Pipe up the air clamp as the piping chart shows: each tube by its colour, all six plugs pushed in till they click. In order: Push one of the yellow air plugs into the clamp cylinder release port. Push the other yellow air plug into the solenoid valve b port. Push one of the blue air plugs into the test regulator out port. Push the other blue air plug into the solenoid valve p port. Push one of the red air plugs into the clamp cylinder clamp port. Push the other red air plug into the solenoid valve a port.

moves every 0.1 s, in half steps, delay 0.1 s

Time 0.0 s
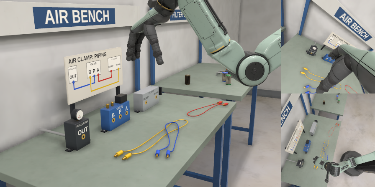C515 R503534489500600500430500571115t519487648i527625649m505626650r484626645e585541473

hold
B502500497
B507500490
B514500481
B521499471
R496502508 B527499462
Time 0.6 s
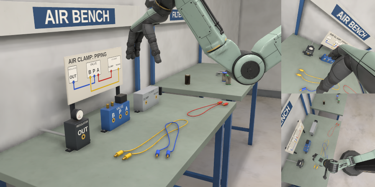C515 R502534499500600500433499574115t519487648i527625649m505626650r484626645e583542478

R499502508 B533499456
B537498450
B541498444
B544498441
R500500503 B546497438
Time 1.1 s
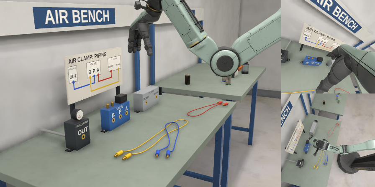C515 R500534549500600500448500585115t519487648i527625649m505626650r484626645e576542510

B546497436
B545497439
R503498499 B543498442
B541498445
B538498449
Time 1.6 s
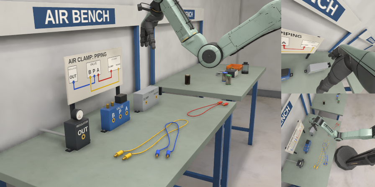C515 R511534609500600500470500595115t519487648i527625649m505626650r484626645e575541553

B533498455
B527499463
B521499472
R499496491 B515499480
R498498493 B508499489
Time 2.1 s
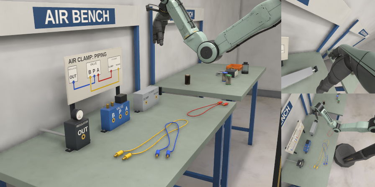C515 R525534645500600500484500599115t519487648i527625649m505626650r484626645e580541582

R497500495
hold
hold
hold
hold
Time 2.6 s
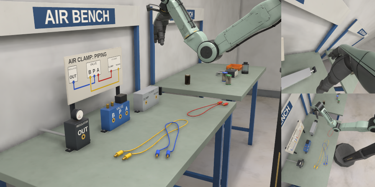C515 R525534646500600500485500599115t519487648i527625649m505626650r484626645e581541585

R501500502
hold
hold
B500500500
Ri499500500m500492500r500498500
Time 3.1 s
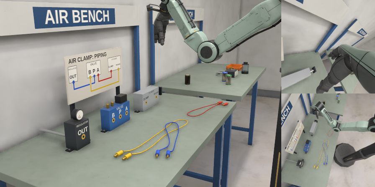C515 R525534647500600500485500599115t519487648i527625649m505626650r484626645e581541585

Ri496500500m500469494r500477500
Ri494500499m501441472r501439484
Ri494500499m502441447r502429448
Rm502466455r502455439
Rm501489476r502487457
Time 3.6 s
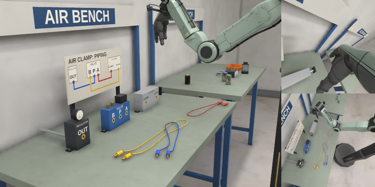C515 R525534647500600500485500599085t519487647i521625648m507557607r485552608e581541585

Rm501497492r501499487
Rm501499494r500500495
hold
hold
R495506486501490498500t500502501i500491502
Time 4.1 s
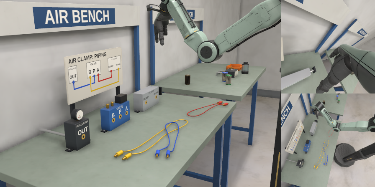C515 R525534647500600500485500599083t520487647i520625648m508552590r486548580e581541585

R492512471501480496500t500505501i500488502
R488516459502474494500t500508501i500487501
R484518452502468494500t500510501i500489500
R483520448502464494500t500509500i500490500
R483522448504464493500t500507499i500495500
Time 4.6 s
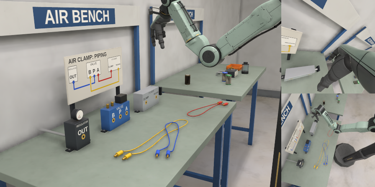C515 R522538637504600502463500593063t520498650i520607650m508552590r486548580e582546581

R483522448504464493500t500506499i500496500
R484520446504464495500t500507500
R484522446504466495500t500504500
R483522448504466495500t500504500
R483522448505464495500t500504500
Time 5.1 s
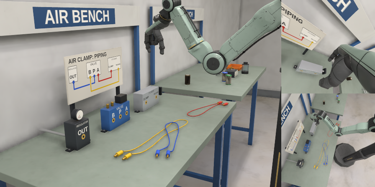C515 R518544622509599509433499575051t520507649i520602650m508552590r486548580e585553573

R484520446505464497500t500503500i500496500m500500499
R484522446505464497500t499500500i499500500
R484522446505464497500t500501500i500501500
R483522448505464497500i500502500
R481520447505464497500
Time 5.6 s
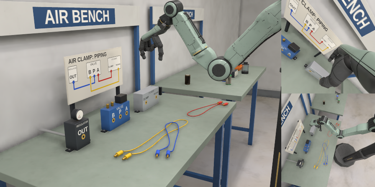C515 R513550608508598518412498547048t520510649i520601650m508552589r486548580e588558565

R484520446507464498500
R484522446507464498500
R484522446506466500500
R484520446506464500500
R483522448506464500500
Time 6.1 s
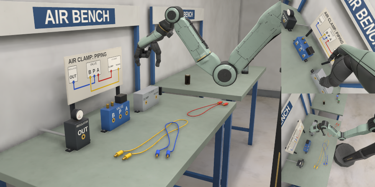C515 R508556593502596527401498513047t520510649i520602650m508552589r486548580e592563559

R483522448506464502500
R484522446506464502500
R484520446506464502500
R484522444506464502500
R484522446505466504500
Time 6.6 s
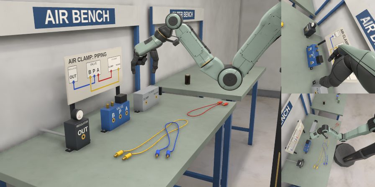C515 R502562578491594533403498478047t520510649i520602650m508552589r486548580e596566554

R484522446505464504500
R486522446505464504500
R484522446505464505500
R484520446505464505500
R486520446505464505500
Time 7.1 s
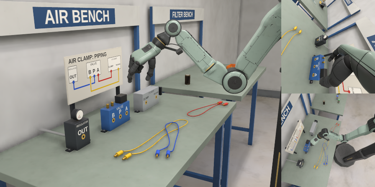C515 R497568562476591533416497446047t520510649i520602650m508552589r486548580e599569550

R484522446505464505500
R484522446505464505500
R485522448503464505500
R486522446502464507500
R484520446502464507500
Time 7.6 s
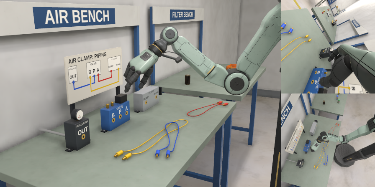C515 R492574547461588526440497420047t520510649i520602650m508552589r486548580e600569547

R484522446502464507500
R484520446502464507500
R486522446502464507500
R485522448500464508500
R483520448500464508500
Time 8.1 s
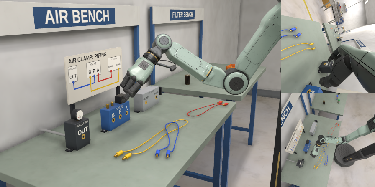C515 R487580531448585513471497404047t520510649i520602650m508552589r486548580e598568545

R484520446500464508500
R486522446498464508500
R486522446498464508500
R483520448498464508500
R486520446498464506500
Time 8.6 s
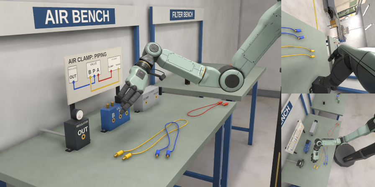C515 R482586515441580493506496400047t520510649i520602650m508552589r486548580e592565544

R486520446498464506500
R483520448498464508500
R485520448496466507500
R486518453496468505500
R490516462497474503500
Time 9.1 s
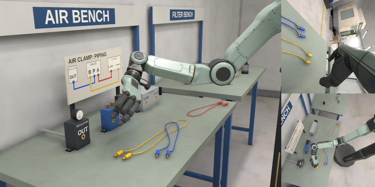C515 R478592499442576471540495408047t520510649i520602650m508552589r486548580e582557541

R493510473497482503500
R497504487499490502500
hold
R502500501
hold
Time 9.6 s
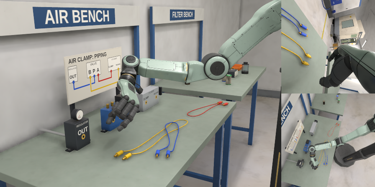C515 R476594493444574463551495414047t520510649i520602650m508552589r486548580e575551539

hold
R500510500e502512501
R500526500e502528501
R500540500e502540501
R500548500e502544501
R500548500e502544501
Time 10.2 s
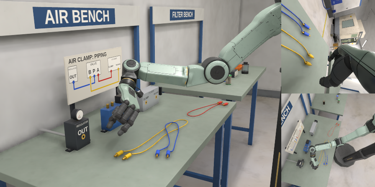C515 R477599493444574463551495414047t520510649i520602650m508552589r486548580e575557539

R500542500e502542501
R500530500e500540500
R500514500
hold
hold
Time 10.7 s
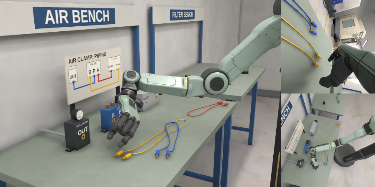C515 R476609493445574463551495414047t520510649i520602650m508552589r486548580e575567539

R502500501
hold
R501502502499500502500
R504508507496502507500
R506516514494502515500
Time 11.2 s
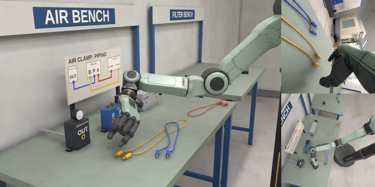C515 R476609494443573463551495414047t520510649i520602650m508552589r486548580e575567539

R509522519492502521500
R511526520489502524500
R510528517492502521500
R507528512494502513500
R502528507496500507500
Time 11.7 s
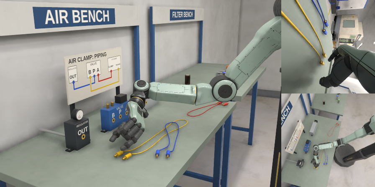C515 R478615498430559459549498413047t520510649i520602650m508552589r486548580e585575542

R501530502
R507522496
R520512489
R527504485
R529504485
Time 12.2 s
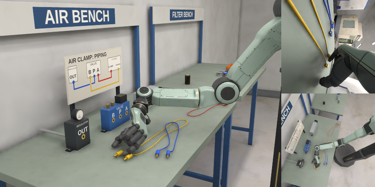C515 R481621497429557458550498413047t520510649i519601650m508552589r486548580e588578542

R517500490
hold
R502504499i501501500
hold
hold
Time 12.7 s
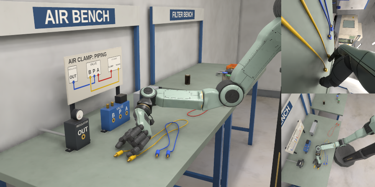C515 R484620496429557458549497413047t520510649i519601650m508552589r486548580e592580541

Ri502502500
R501506498
R501508498
R501510498
R502512499
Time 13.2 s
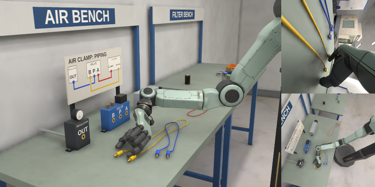C515 R484621496429557458549497413047t520510649i519601650m508552589r486548580e592580542

R502512499i502502501
R501500498502500501500i503502501
hold
hold
hold
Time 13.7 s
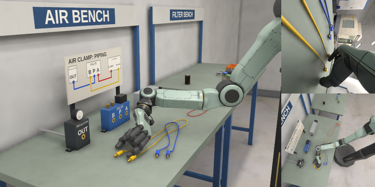C515 R484620496429557458549497413048t520511649i520602650m508552589r486548580e592580542

Ri502501500
hold
R502502499t500502497i500499498
R501500498t500505491i500496493
R499498496i500495492
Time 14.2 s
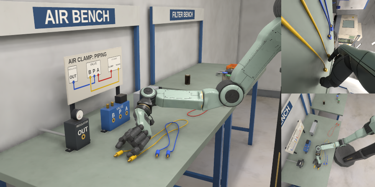C515 R484620496429557458549497413045t520513647i520600649m508552589r486548580e592580542

R497498497i500496492
R495500496t501504493i501496492
R495504496t502506490i501496492
R491506493t501506490i501496492
R490506491t501504494i501496495
